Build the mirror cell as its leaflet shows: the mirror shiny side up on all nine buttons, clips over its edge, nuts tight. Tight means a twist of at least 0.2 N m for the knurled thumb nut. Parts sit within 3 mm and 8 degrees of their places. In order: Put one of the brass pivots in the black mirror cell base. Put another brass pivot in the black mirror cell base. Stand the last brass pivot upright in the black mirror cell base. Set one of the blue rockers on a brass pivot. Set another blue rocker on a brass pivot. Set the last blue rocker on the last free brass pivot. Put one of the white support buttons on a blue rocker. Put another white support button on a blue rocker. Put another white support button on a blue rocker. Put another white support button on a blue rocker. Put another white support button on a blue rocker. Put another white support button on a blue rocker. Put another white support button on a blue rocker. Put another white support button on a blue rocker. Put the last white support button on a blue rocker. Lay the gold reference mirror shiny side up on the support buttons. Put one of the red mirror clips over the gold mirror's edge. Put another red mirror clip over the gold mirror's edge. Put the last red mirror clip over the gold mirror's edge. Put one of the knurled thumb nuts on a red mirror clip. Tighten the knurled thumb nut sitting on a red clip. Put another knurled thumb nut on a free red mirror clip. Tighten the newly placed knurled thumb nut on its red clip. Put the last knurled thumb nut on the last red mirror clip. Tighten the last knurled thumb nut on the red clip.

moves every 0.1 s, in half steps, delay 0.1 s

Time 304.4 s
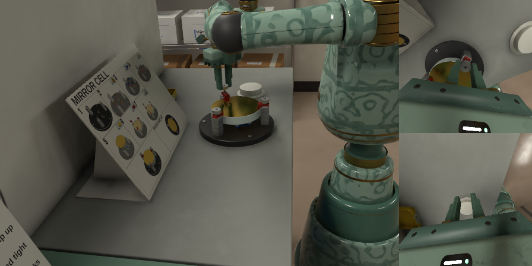C529 R539608622501600501599499510025e602559657 L510622547499600500582501557025e514561474

L500508500
L500508500
L500506500
hold
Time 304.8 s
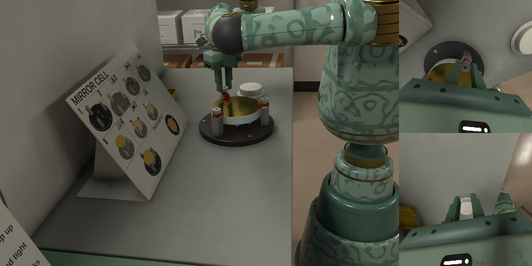C529 R539608622501600501599499510025e602559657 L510624547499600499582501557025e514562474

hold
L498502501500542500500
L498504501500584500500
L498504501501602502500
L497504500501604502500
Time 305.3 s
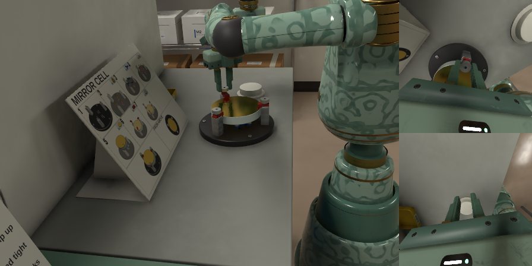C529 R539608622501600501599499510025e602559657 L511624547499600500595501531025e514564474

L497504500500604500500
L497504500500606500500
L497504500500604500500e507538499
L497504500501606502500
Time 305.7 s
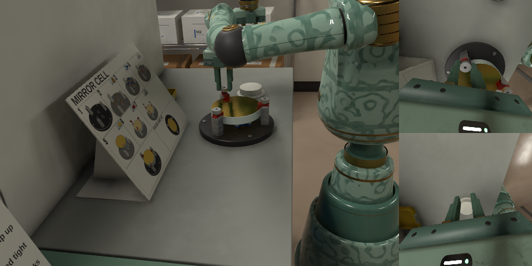C529 R539608622501600501599499510025e602559657 L512624547499600501591501458025e515569474

L497504500501604502500
L497504500501606502500
L498504501501604502500
L497504503501604502500
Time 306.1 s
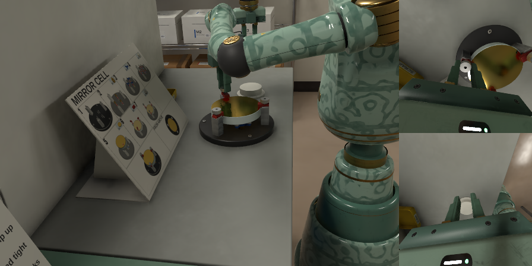C529 R539608622501600501599499510025e602559657 L512624546500600501537501407025e516576474

L496504501500604500500e512534505
L496504501501604502500
L496504501501606502500
L497504503501604502500
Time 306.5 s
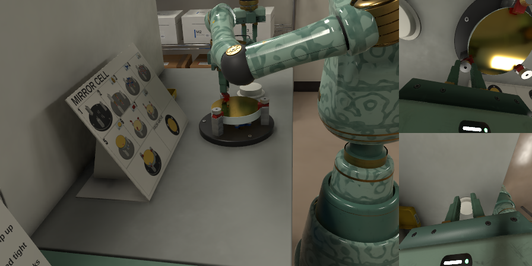C529 R539608622501600501599499510025e602559657 L512624545501600501464501407025e518581475

L497504503501604502500
L497504503501604502500e515534509
L497504503500604500500
L497504503500604500500
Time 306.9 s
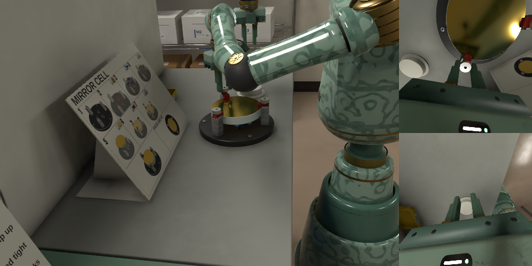C529 R539608621501600501599499510025e602559657 L511624544501600500410501456025e520586476

L497500503501604502500
L498496501503598500500e515526509
L498494501503564500500
L498494501501524502500
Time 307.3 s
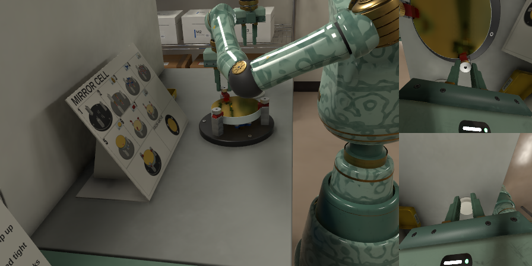C529 R539608622501600501599499510025e602559657 L510624545501600499404502528025e523591478

hold
hold
L498498501500498500515
L498500501501488502509
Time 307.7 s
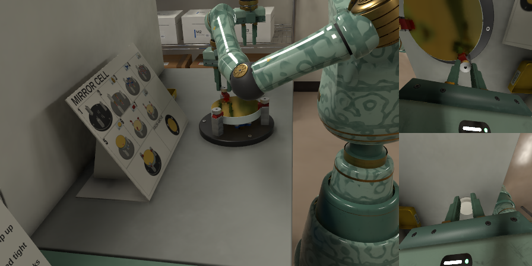C529 R539608622501600501599499510025e602559657 L510624545501600499407502537025e523592478

L498500501501452502500
L500500500500416500500
L500498500500398500500e486476493
L501498502500394500500
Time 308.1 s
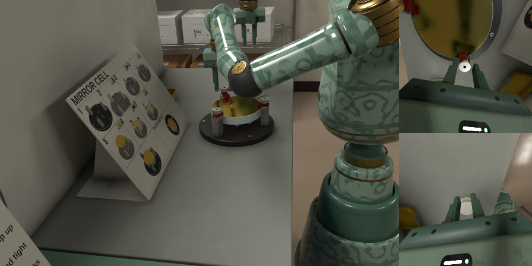C529 R539608622501600501599499510025e602559657 L510624545501600499400501506034e522589477

L503498500500394500500
L502498499500392500500
L502500499500392500500e491478492
L500500500500394500500
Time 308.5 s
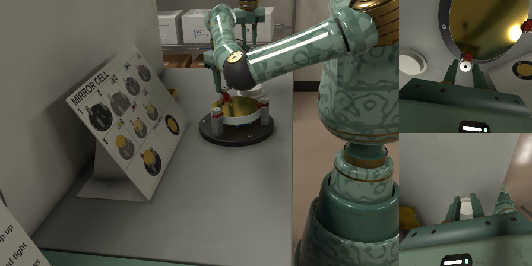C529 R539608622501600501599499510025e602559657 L511624545501600500425501434034e519584476

L500500500500394500500
L499498498500392500500
L500498497500394500500
L502498499500394500500e493478495
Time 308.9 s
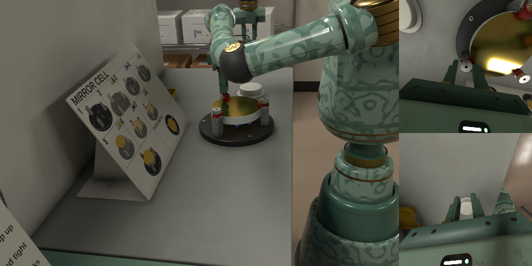C529 R539608622501600501599499510025e602559657 L512624546500600501493501400034e517578475

L503498500500392500500
L502498499500394500500
L500498500500394500500
L500498500500394500500
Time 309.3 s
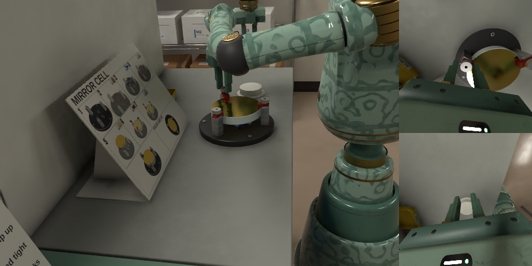C529 R539608622501600501599499510025e602559657 L512624546499600501564501423034e515573474

L502498499500394500500
L502498499500392500500e496478498
L502498499500394500500
L501500502500392500500
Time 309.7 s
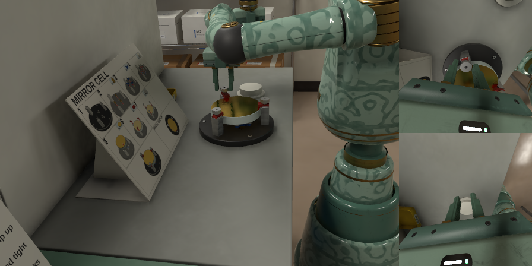C529 R539608622501600501599499510025e602559657 L511624547499600500599501490034e514567474

L501498502503394500500
L500498500503394500500
L502498499500394500500
L500500500499394498500
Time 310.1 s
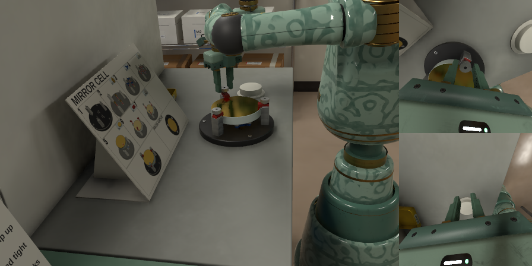C529 R539608622501600501599499510025e602559657 L510624547498600500578501563034e514561474

L500500500500394500500
L500498500500394500500
L502498499500394500500
L502498499502400499466
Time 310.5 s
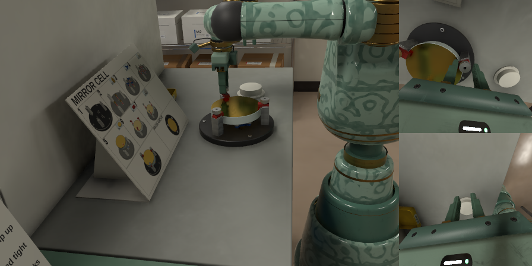C529 R539608622501600501599499510025e602559657 L509624547499600499512502599034e514554476

L502498499502440499500
L501498502500488500500
L501498502500544500500
L501498502501590502500
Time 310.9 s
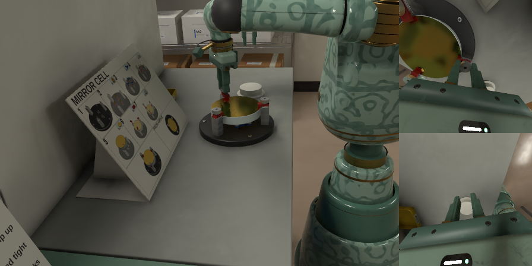C529 R539608621501600501599499510025e602559657 L509624546500600498468502595025e514550476

L501498502501612502500e497542490
L501498502500616500500
L500498500502614499500
L500498500502614499500
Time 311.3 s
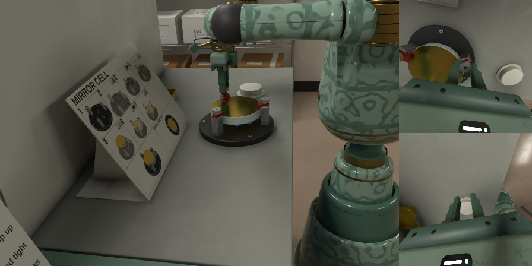C529 R539608622501600501599499510025e602559657 L509624547499600499537502593025e514557475

L500498500500614500500
L500498500500614500500
L499498498500614500500
L499498498500614500500
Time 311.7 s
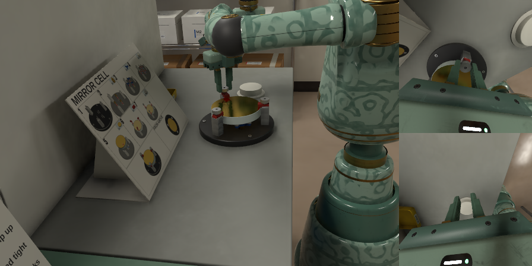C529 R539608622501600501599499510025e602559657 L511624547499600500593501536025e514563474

L499498498500614500500
L497498500501612502500
L497498500501614502500e506536501
L497498500501614502500
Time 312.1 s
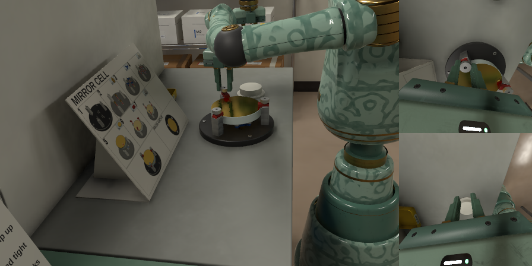C529 R539608622501600501599499510025e602559657 L512624547500600501590501456025e515569474

L497500500501614502500
L497500500501612502500
L496500501501612502500
L496498501501612502500e511532504
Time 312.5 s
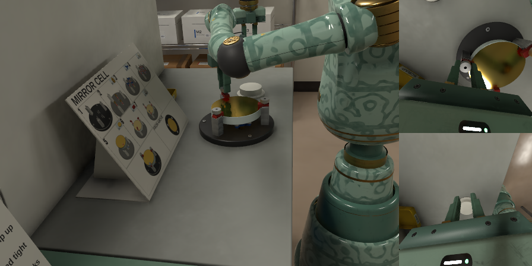C529 R539608622501600501599499510025e602559657 L512624546501600501529501404025e516576474

L496498501501612502500
L496500501501614502500
L496500501501614502500
L497498503501614502500e514534507
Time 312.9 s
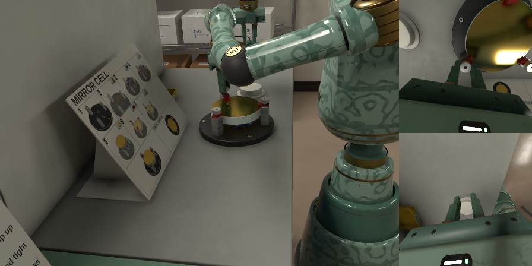C529 R539608621501600501599499510025e602559657 L512624545502600500450501414025e518582475

L497500503501614502500
L497500503503612500500
L497500503503614500500
L497500503503614500500e520532512
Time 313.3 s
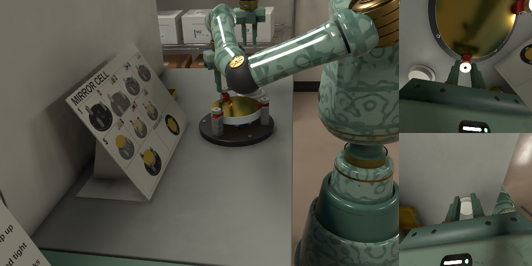C529 R539608621501600501599499510025e601559657 L511624544502600499403501478025e521588477

L497498503501614502500
L498498504501606502500
L498498504500568500500
L498498504501528502500
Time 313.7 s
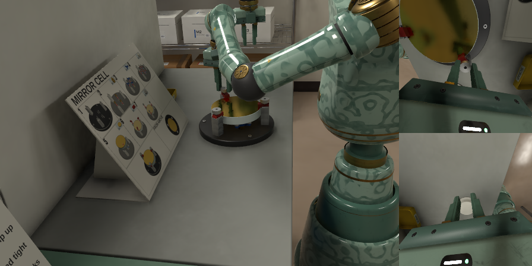C529 R539608622501600501599499510025e602559657 L510624545501600499416502555025e524593479

hold
hold
L500500500500500500500
hold
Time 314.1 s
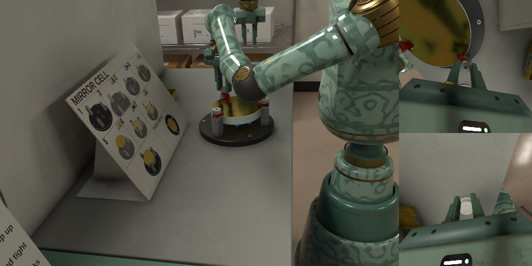C529 R539608621501600501599499510025e602559657 L509624545501600499424502565025e525594479

hold
hold
L500500500500500500500
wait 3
L500500500500498500514
L498500501500494500509
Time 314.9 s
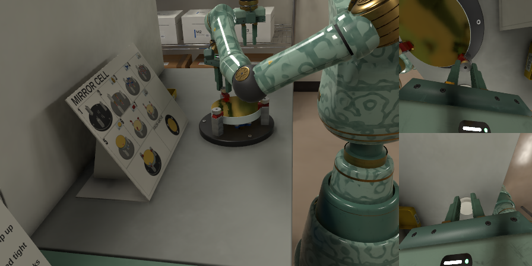C529 R539608622501600501599499510025e602559657 L509624545501600499424502565025e525594479

L500500503500488500500
L503498503501480502500
L503498500501468502500
L502498499500436500500
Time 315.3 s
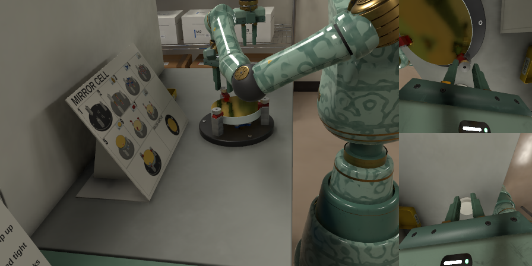C529 R539608622501600501599499510025e602559657 L509624545500600499418501557034e524593479

L500500500500406500500
L500500500500392500500e485476489
L502498499502392499500
L502498499502390499500
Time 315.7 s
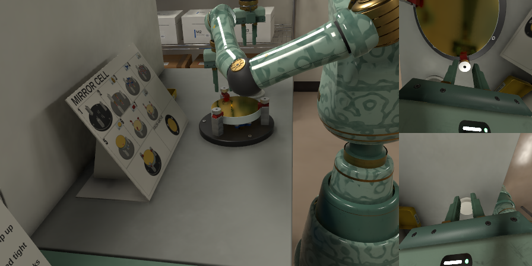C529 R539608622501600501599499510025e602559657 L510624545501600499400501494034e522589477

L502498499500390500500e488474492
L502498499500388500500
L502498499500390500500
L500500500500390500500
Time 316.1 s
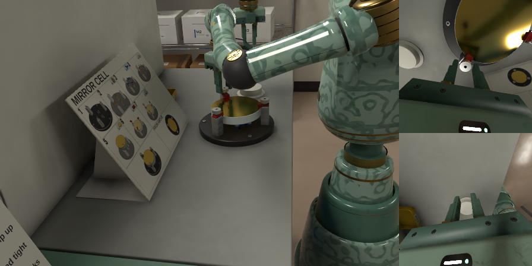C529 R539608622501600501599499510025e602559657 L511624545501600501435501424034e519583475

L499500498500390500500
L500498500500390500500e493478495
L502498499502390499500
L503498500502392499500
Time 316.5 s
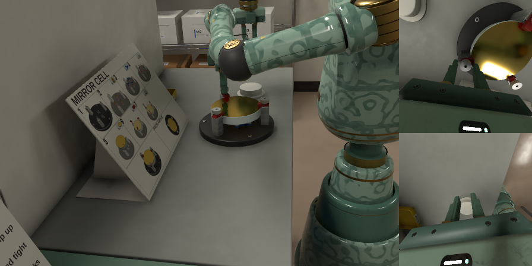C529 R539608622501600501599499510025e602559657 L512624546500600501509501400034e517577474

L500498500500390500500
L500498500500390500500
L500498500500390500500
L502498499500390500500
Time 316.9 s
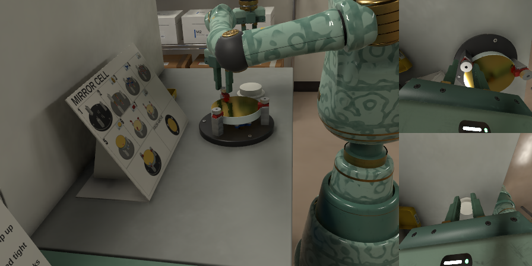C529 R539608622501600501599499510025e602559657 L511624547499600501578502438034e515571474

L502500499500390500500e496476501
L500500500500390500500
L500498500502390499500
L502498499502390499500
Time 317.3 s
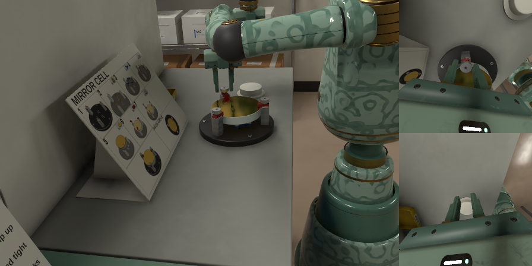C529 R539608622501600501599499510025e602559657 L510624547498600500599502513034e514565474

L502498499500390500500
L503498500499390498500
L501498502500388500500
L500500500500390500500
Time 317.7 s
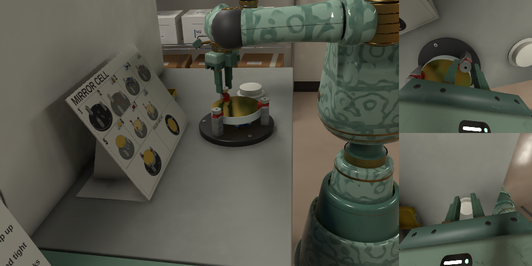C529 R539608622501600501599499510025e602559657 L510624547499600499560501580034e514558475

L502498499502390499500
L502498499502390499500e501476502
L502498499500396500466
L502500499500438500500
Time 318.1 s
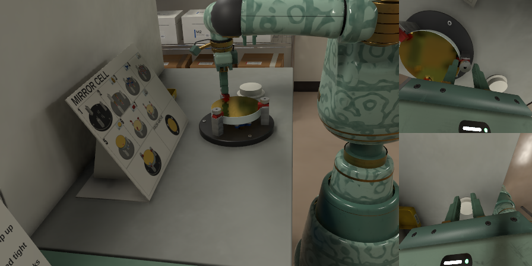C529 R539608622501600501599499510025e602559657 L509624546500600499484501599034e514552476

L500498500500488500500
L500498500500544500500
L500498500501588502500
L500498500501610502500
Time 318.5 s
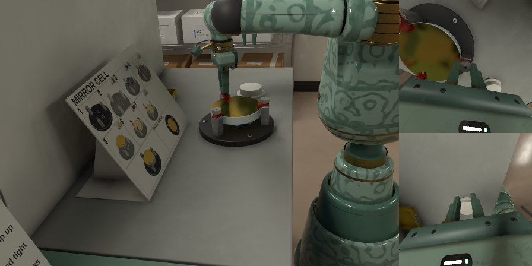C529 R539608622501600501599499510025e602559657 L509624546500600498488502599025e514551476

L500498500500614500500
L500498500500614500500
L500498500500614500500
L500498500500614500500
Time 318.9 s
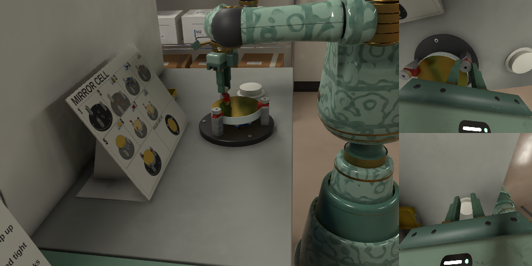C529 R539608622501600501599499510025e602559657 L510624547499600499565501576024e514558475

L500500500500612500500
L500500500500612500500
L500500500500614500500
L499500498500612500500e505536496
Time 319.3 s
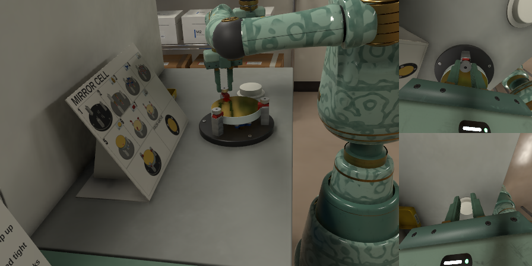C529 R539608622501600501599499510025e602559657 L511624547499600500600501505024e514564474

L499500498500614500500
L499498498500614500500
L500498500500614500500
L500500500500614500500
